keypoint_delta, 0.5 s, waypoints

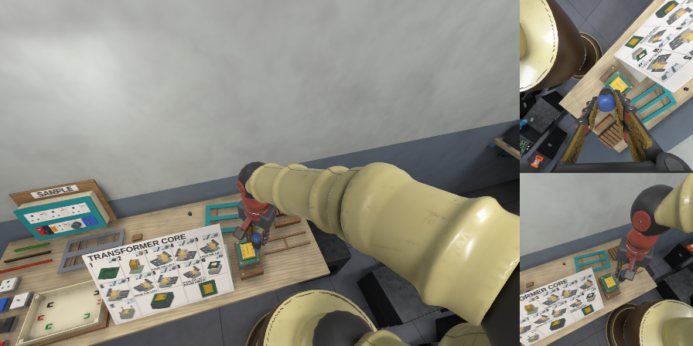R -6 639 295, 0 100 -1, -88 0 47, 31. Base. Camera 1687, 0 75 66, 100 0 0

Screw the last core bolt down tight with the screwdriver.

R499476499502499523501499479 B500500500
